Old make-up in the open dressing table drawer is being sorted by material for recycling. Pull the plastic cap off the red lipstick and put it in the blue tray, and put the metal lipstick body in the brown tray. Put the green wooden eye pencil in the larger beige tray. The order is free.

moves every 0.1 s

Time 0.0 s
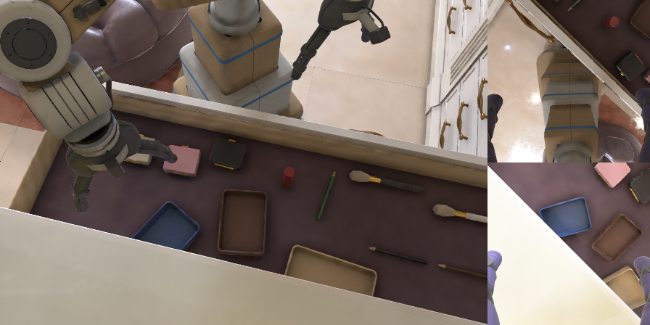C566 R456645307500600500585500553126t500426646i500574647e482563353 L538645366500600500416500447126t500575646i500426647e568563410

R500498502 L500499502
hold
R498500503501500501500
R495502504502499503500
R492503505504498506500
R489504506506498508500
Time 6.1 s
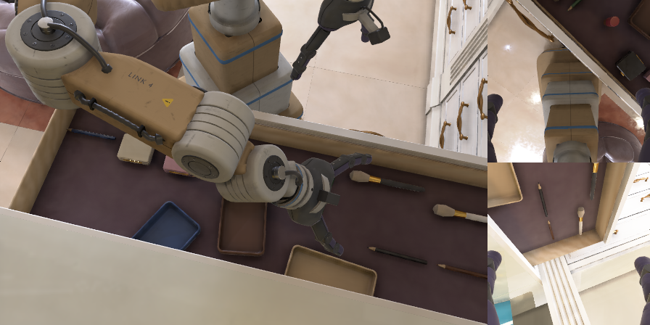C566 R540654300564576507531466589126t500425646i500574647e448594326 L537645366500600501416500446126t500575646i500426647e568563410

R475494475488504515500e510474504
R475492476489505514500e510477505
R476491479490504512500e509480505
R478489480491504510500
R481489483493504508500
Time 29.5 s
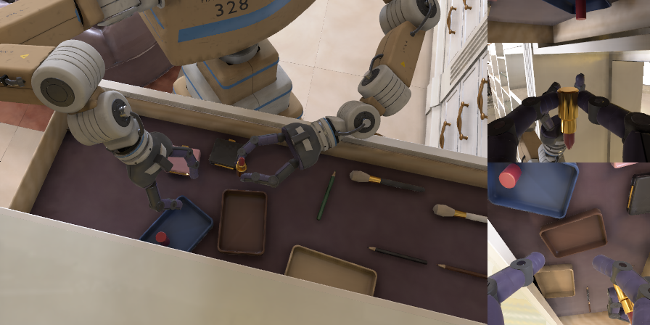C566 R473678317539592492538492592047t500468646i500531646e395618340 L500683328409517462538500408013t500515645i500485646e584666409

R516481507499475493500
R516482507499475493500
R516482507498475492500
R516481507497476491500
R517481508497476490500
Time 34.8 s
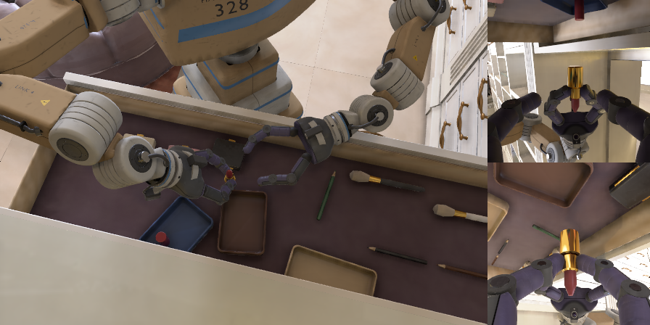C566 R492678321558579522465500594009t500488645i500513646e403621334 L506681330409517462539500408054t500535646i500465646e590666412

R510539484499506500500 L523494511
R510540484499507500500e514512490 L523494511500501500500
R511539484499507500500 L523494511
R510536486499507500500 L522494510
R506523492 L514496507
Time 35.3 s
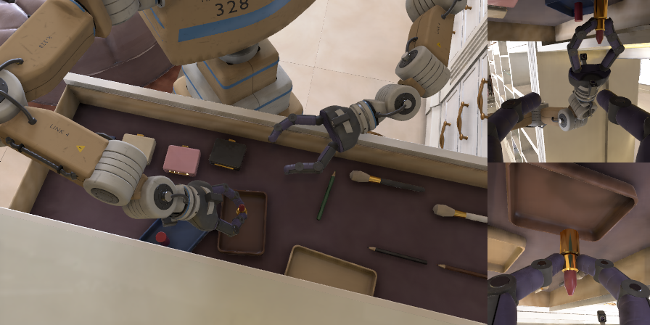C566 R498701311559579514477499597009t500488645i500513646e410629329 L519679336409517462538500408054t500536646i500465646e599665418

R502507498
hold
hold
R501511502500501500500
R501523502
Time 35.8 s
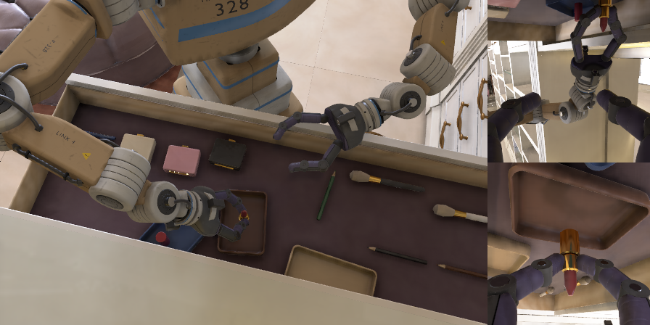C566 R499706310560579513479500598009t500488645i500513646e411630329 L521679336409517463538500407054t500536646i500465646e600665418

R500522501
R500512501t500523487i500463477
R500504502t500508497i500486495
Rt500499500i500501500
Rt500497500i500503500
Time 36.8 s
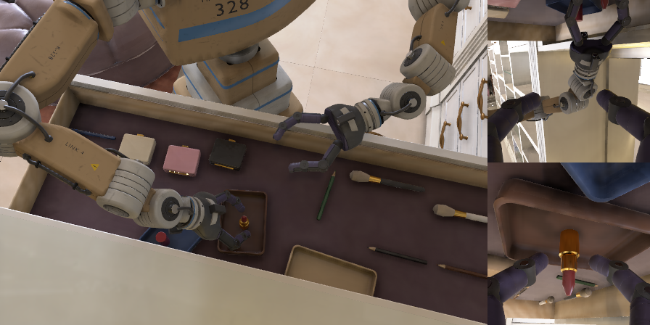C566 R499713310560579513479500598041t500471646i500529647e412634328 L521679336409517463538500407054t500536646i500465646e600665418

hold
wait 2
R497495501t500497500i500503500 L513494509
R493490500 L526490517
R487480499 L532488520
R482473498 L530488519
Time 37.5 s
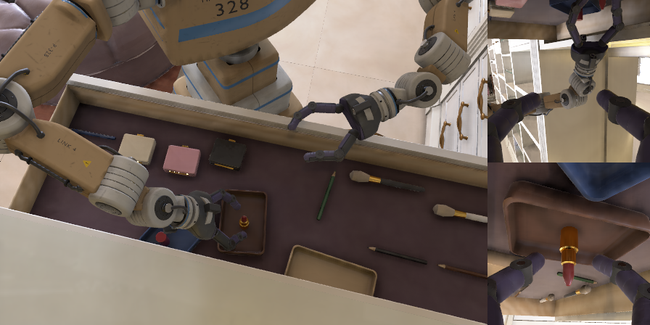C566 R496708310560579513479500598047t500468646i500531647e408632329 L529676341409517462538500408054t500536646i500465646e606664424

R479470496 L529488519
R479467497t500497500i500504500 L530488519
R483463498 L530488518
R485460498t500494500i500506500e492483508 L531488519
R487458498 L531488519
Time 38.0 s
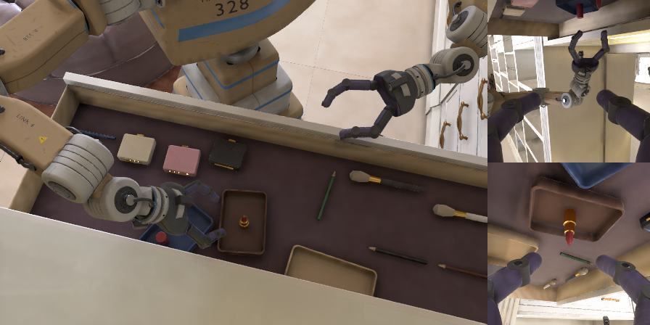C566 R486691307560579512480500598054t500465646i500535647e400626335 L545670351409517462538500408054t500536646i500465646e616661435

R488459499 L529489517
R493473500 L517492511
R497489501
R500497501 L500499501
hold
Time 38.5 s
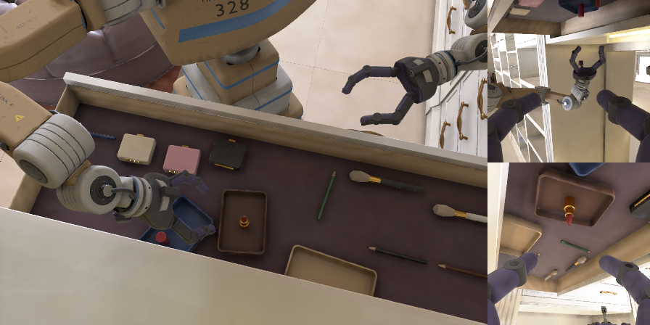C566 R482680307560579513479500598060t500462646i500538646e398622337 L553667355409517462538500408054t500536646i500465646e619659440

hold
Rt500495502i500506501
Rt500483504i500517503
Rt500472502i500528502
Rt500474499i500529499
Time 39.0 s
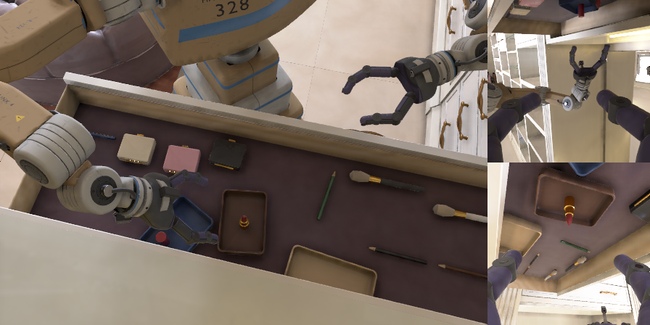C566 R482680307560579513479500598103t500439649i500559650e398622337 L553667355409517463538500407054t500536646i500465646e619659440

Rt500480496i500520497
Rt500489497
hold
Rt500499500
R503500502500499500500t500507501i500495500
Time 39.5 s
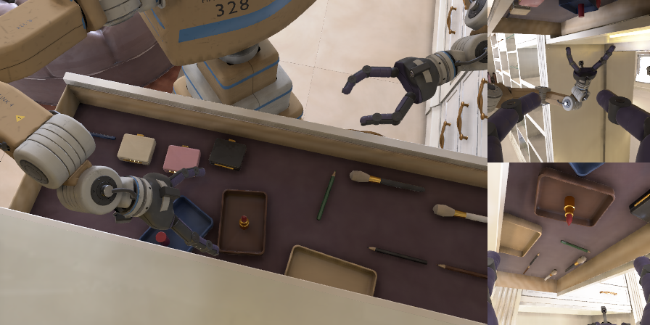C566 R483680307560579513479500598126t500425646i500573647e398622337 L553667355409517463538500407054t500536646i500465646e619659440

R519508505500494500500t500514501i500488500
R537516508500489500500t500512500
R546521510500486500500t500509499i500490499
R547521512500485499500t500506499i500489499 L501499502
R546521512499486499500t500505500i500489500
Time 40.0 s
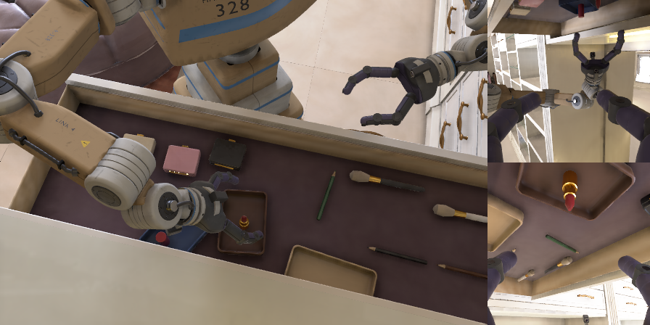C566 R503690311555579527458499591097t500442646i500555646e415622329 L553667355409517463538500407054t500536646i500465646e619659440

R547521512499486499500t500506500i500488500
R546521511499486499500t500507500i500487496
R547521511499486499500t500508500i500488492
R547521511500486500500t500508500i500486485
R546521511500487500500t500508498i500488488
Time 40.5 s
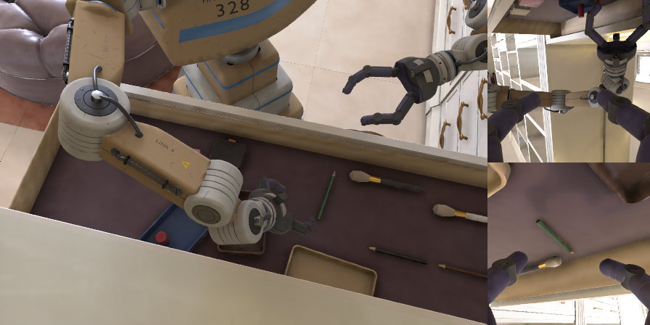C566 R527702317546579541435498576065t500453646i500534636e446627325 L553667355409517463538500407054t500536646i500465646e619659440

R546522511499487499500t500508495i500489492
R542520510499487499500t500508491i500490497
R527511507499492499500t500510488i500494499
R510503504t500511489i500495500
R499499501t500509493i500495500
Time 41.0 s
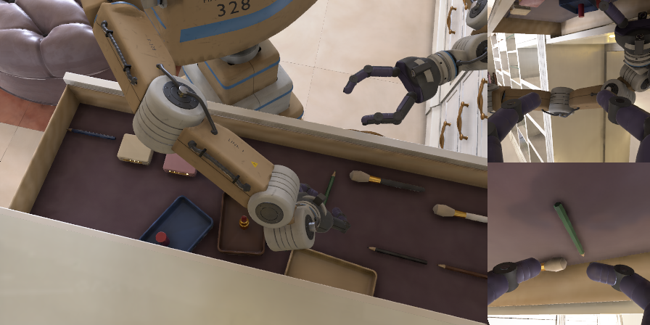C566 R542709321540579547425499566038t500469632i500523631e471635331 L553667355409517463538500407054t500536646i500465646e619659440

Rt500507497
Rt500506499
Rt500505500
R498499501t500504499i500498499
R497499501t500507497i500490495
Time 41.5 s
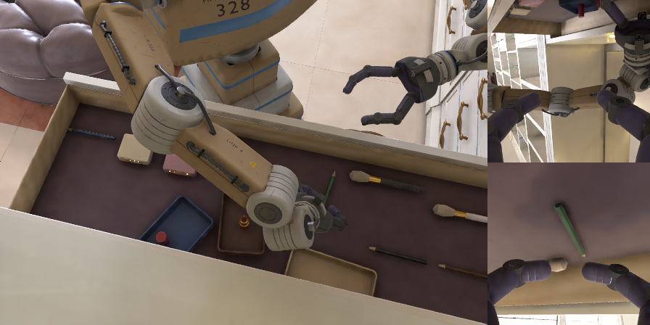C566 R542709321541579546425500566025t500477630i500519630e470635331 L553667355409517463538500407054t500536646i500465646e619659440

Rt500502500i500499500
Rt500505499i500492497
Rt500500502i500505503
hold
R501504506t500499501
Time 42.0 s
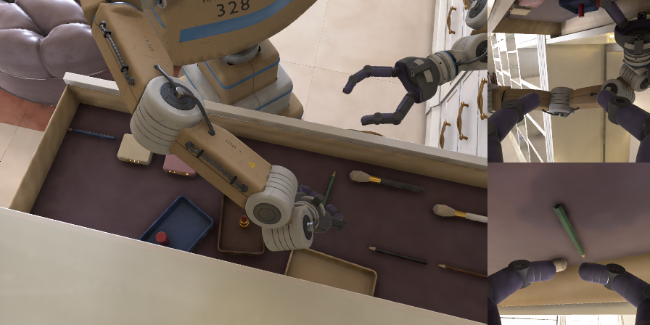C566 R542709321541579546425500566020t500480630i500517630e470635331 L553667355409517463538500407054t500536646i500465646e619659440

R506515513
R509521517
R509520515
R506515511
R502512506
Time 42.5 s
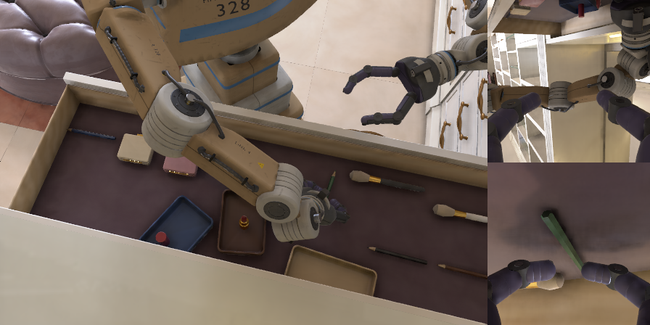C566 R546719327541579546425500566022t500480630i500519631e473641332 L553667355409517463538500407054t500536646i500465646e619659440

R500511504
R500509503
R500506502
hold
hold
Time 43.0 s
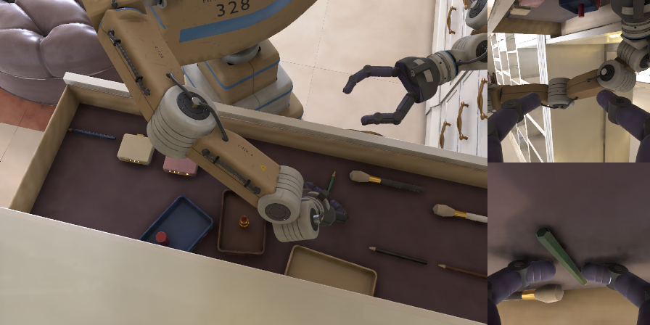C566 R547723328541579546425500566022t500480630i500519631e474644333 L553667355409517463538500407054t500536646i500465646e619659440

Rt500506500i500495500
hold
Ri500495500
Rt500503500i500495500
Ri500495500
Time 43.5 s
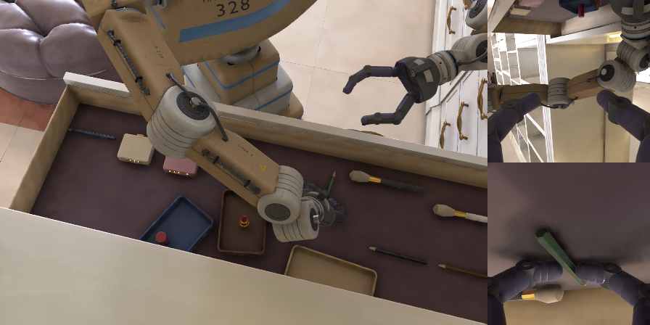C566 R547723328541579546425500566010t500487630i500513631e474644333 L553667355409517463538500407054t500536646i500465646e619659440

Rt500503500i500495500
Rt500498500i500499500
Rt500499499i500499499
Rt500499500i500500499
Ri500502500
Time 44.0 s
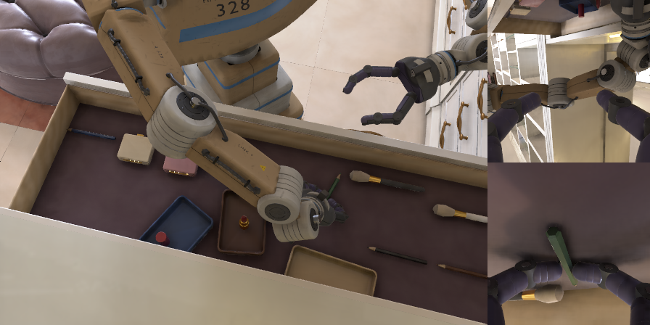C566 R547723328541579546425500566009t500486630i500511630e474644333 L553667355409517463538500407054t500536646i500465646e619659440

Rt500498500i500504500
hold
hold
Rt500505500i500495500
Ri500495500
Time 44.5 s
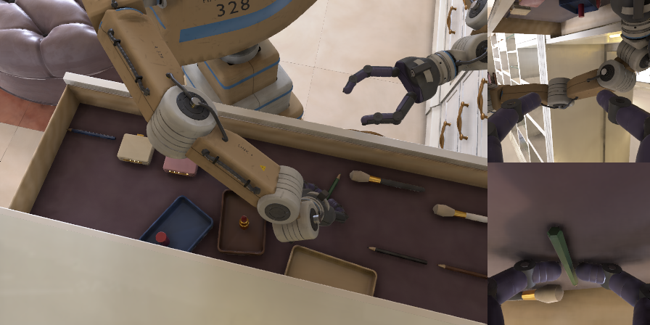C566 R547723328541579546425500566009t500487630i500512631e474644333 L553667355409517463538500407054t500536646i500465646e619659440

Ri500495500
Rt500499500i500499499
Rt500501499i500496498
Rt500503498i500493496
Rt500505497i500493496
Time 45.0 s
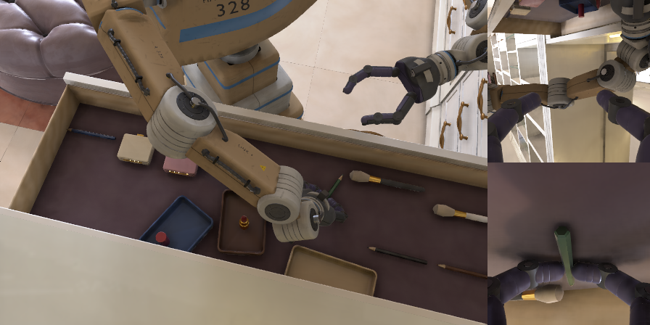C566 R547723328541579546425500566005t500488629i500510630e474644333 L553667355409517463538500407054t500536646i500465646e619659440

Rt500502499i500497498
R498497501i500497499
R498495501
R498493502
R499492502
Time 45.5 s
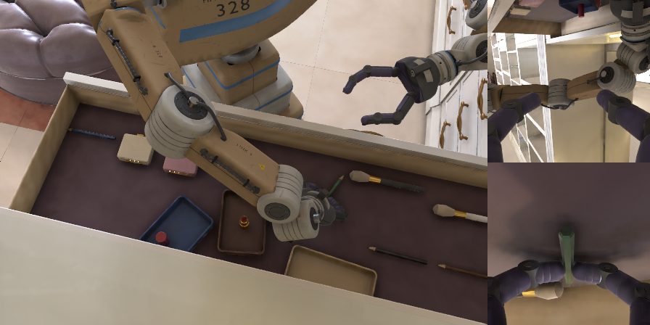C566 R546721328541579546425500566006t500488629i500510631e474643333 L553667355409517463538500407054t500536646i500465646e619659440

R499488501
R499484501
R498478501
R498476502
R498483502
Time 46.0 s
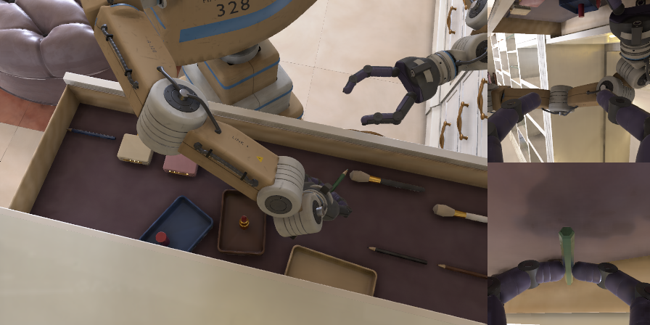C566 R547712328541579546425500567006t500488629i500510631e472637331 L553667355409517463538500407054t500536646i500465646e619659440

hold
hold
hold
R498498495501509500500
R497498489502518500500
R496498486503522499500
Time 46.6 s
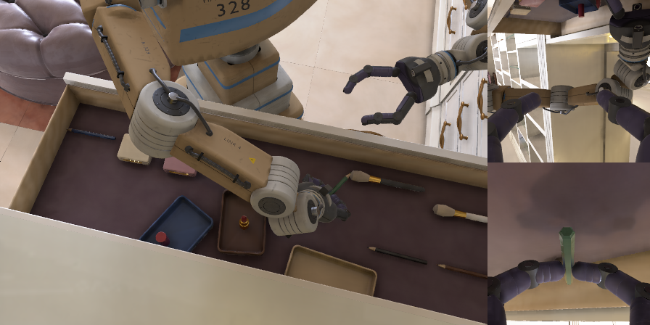C566 R547712326545579543432499573006t500488629i500510631e467637329 L554667355409517463538500407054t500536646i500465646e619659440

R497498487503521499500
R497498487502521500500e480504493
R497498487502522500500e480503494
R498497486502522499500
R498498486503522499500
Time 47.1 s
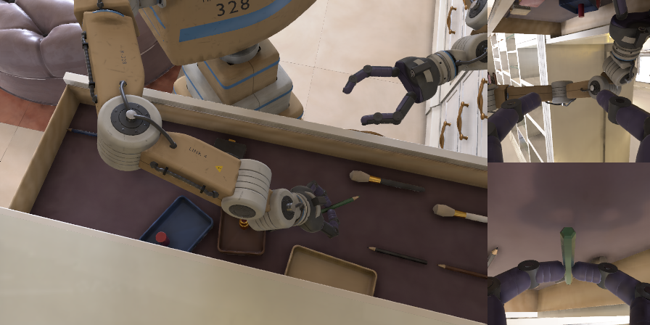C566 R546711317560576524469495595006t500488629i500510631e454639325 L553667355409517463538500407054t500536646i500465646e619659440

R498499485503523499500
R498499485503523499500
R498499486502522499500
R498499485502522500500
R498499484503522500500
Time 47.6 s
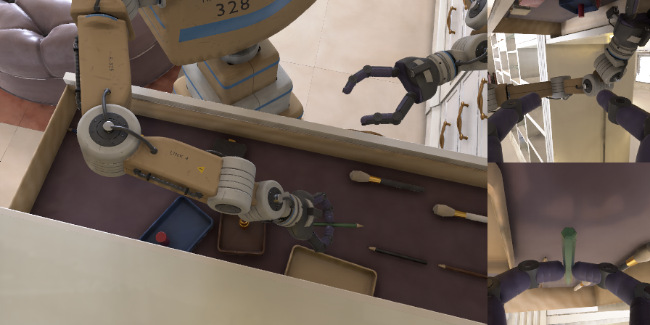C566 R546711307566575501511490599006t500488629i500510631e448643324 L553667355409517463538500407054t500536646i500465646e619659440

R498499484503521500500
R498499484502521499500
R499500484502520499500
R499500483502520500500
R499501483502520500500
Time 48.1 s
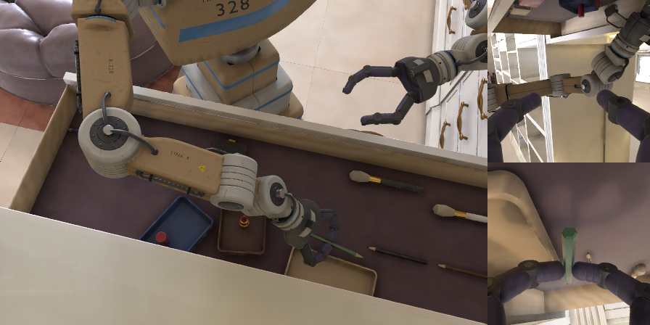C566 R545712297563575480547484587006t500488629i500510631e448645324 L553667355409517463538500407054t500536646i500465646e619659440

R499501482502521500500e514500502
R498501482502520500500i500496498
R498500480502521500500
R499500480502521500500
R499501481502521500500
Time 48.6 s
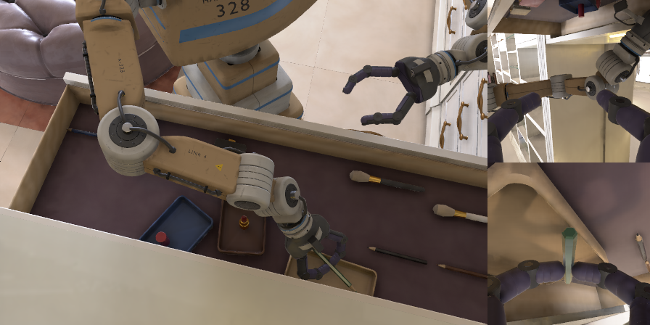C566 R544713286552576461576481562005t500488629i500510631e456646325 L553667355409517463538500407054t500536646i500465646e619659440

R498501482502520500500t500502499i500495497
R498500489501513500500t500503499
Rt500502499
Ri500497498
hold
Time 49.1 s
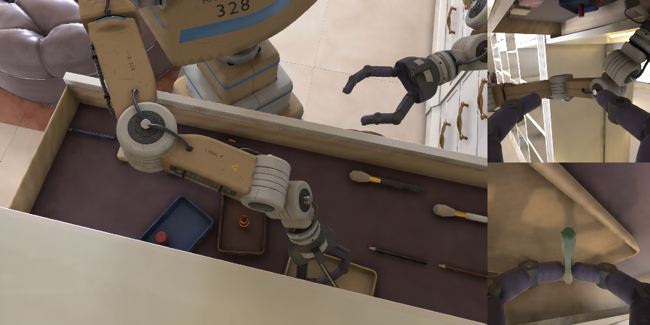C566 R544714281543577454586479546005t500488629i500510630e461647327 L553667355409517463538500407054t500536646i500465646e619659440

R499500501
R499505498500497500500
R499511496499495500500
R498513496499495499500
R498511498500497499500
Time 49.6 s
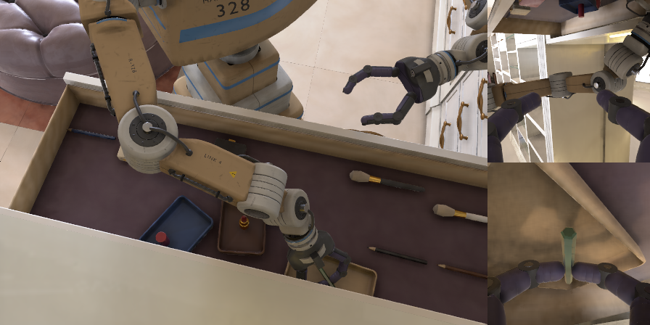C566 R544718279546577455584480551005t500488629i500510630e461649327 L553667355409517463538500407054t500536646i500465646e619659440

R498508500
R499507501500499500500t500501500i500498499
Ri500499500
Rt500499500i500501500
Rt500496500i500503500
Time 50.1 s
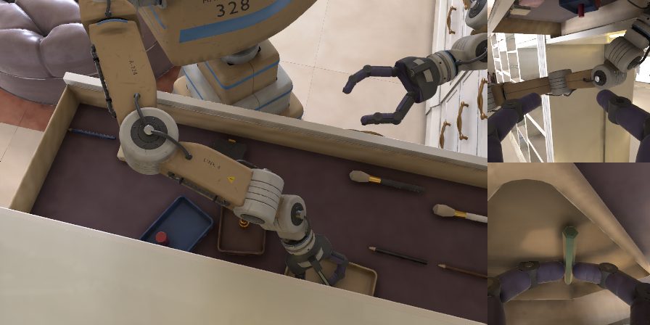C566 R544721279547577456583479552006t500488629i500511631e461651327 L553667355409517463538500407054t500536646i500465646e619659440

Ri500503499
hold
Rt500497501i500502500
Rt500497501
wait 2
R499493502t500497502
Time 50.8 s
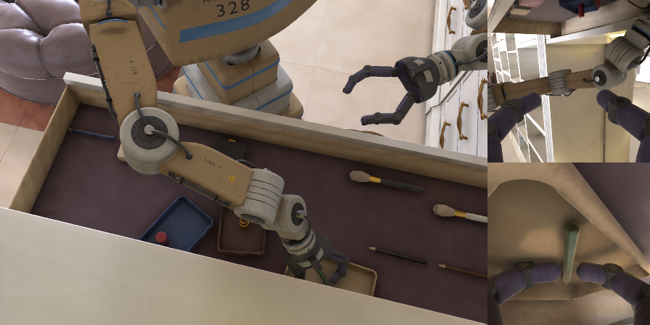C566 R544721279547577456583479552013t500485628i500514630e461651327 L553667355409517463538500407054t500536646i500465646e619659440

R499486504
R500481506t500500501
R501480510t500500499i500502500
R503479517t500500499
R505477524t500495500i500506500
